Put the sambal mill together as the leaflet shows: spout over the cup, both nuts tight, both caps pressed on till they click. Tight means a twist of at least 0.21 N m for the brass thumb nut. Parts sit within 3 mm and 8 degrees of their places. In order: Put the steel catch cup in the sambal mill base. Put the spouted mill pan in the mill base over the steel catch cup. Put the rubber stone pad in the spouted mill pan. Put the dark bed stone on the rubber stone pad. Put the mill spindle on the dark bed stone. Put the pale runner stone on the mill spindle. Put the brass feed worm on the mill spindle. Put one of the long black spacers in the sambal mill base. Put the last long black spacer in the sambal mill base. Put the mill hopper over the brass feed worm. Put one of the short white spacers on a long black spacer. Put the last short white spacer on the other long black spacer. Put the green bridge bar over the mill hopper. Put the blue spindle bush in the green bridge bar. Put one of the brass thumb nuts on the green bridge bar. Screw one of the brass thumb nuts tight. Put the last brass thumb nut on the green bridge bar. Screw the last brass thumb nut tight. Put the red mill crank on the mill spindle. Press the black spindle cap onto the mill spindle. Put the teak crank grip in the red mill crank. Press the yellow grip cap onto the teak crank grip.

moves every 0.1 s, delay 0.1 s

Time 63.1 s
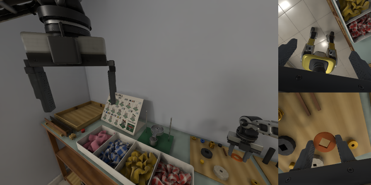C518 R629619345500600500579500439044e621543276 L470522296500600500595500530110e414500265

R465465514499489500500
R465465514500489500500
R464465513500489501500e494493513 Le500500500
R464465513500489501500
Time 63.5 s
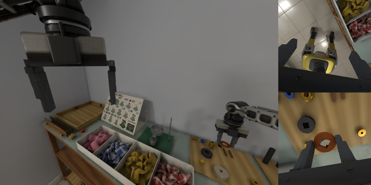C518 R613603351500600500588500453044e620542279 L470522296500600500595500530110e414500265

R464464515500489500500
R467467513499490500500
R470470512500491500500
R476476509500493500500
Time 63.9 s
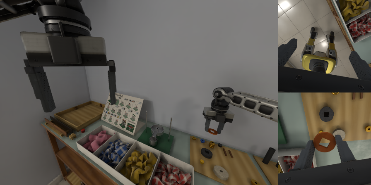C518 R598587357500600500595500468044e615538287 L470522296500600500595500530110e414500265

R483483507500495500500
R491491504500497500500
R497497501
hold
